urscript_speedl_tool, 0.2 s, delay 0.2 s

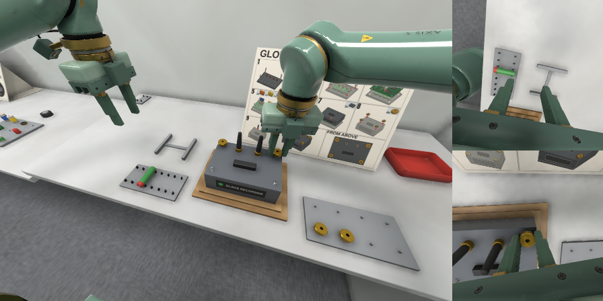R 133 273 275, 0 100 0, 100 0 -9, 23. L -242 194 321, 0 100 0, 27 0 96, 45. Base. Camera 1186, 0 70 71, 100 0 0

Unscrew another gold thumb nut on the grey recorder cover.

speedl(in_tool([0.000, 0.000, 0.000, 0.01, 0.00, -1.40]), a=5) # right
rq_move(209) # right
speedl(in_tool([0.000, 0.000, 0.000, 0.00, 0.00, 0.00]), a=5) # left
rq_move(151) # left
set_base([0.000, 0.000, 0.00])
